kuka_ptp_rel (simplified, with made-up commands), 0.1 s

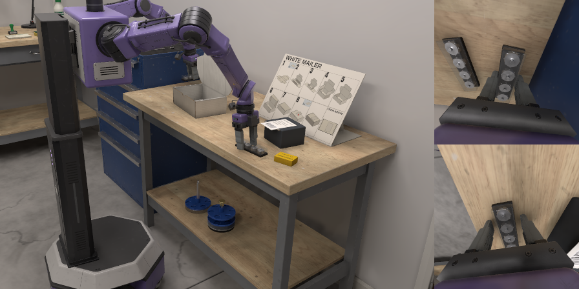R joints 123 51 15 98 -66 -51 121, 476 -424 18, 3 -14 -99, 97 25 0, 58. L joints 107 24 6 53 0 -53 8, 642 436 50, 14 2 -99, -13 99 0, 37. Torso joints 769. Base. Camera -316 -1701 670, 42 81 -40, 89 -45 2

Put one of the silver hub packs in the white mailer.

R: PTP_REL {A1 -0.13, A2 -0.07, A3 0.09, A4 -0.13, A5 0.11, A6 -0.03, A7 -0.06}
L: PTP_REL {A1 5.08, A2 -1.08, A3 -1.63, A4 7.53, A5 -1.66, A6 2.89, A7 1.16}
L: GRIP(27.4)
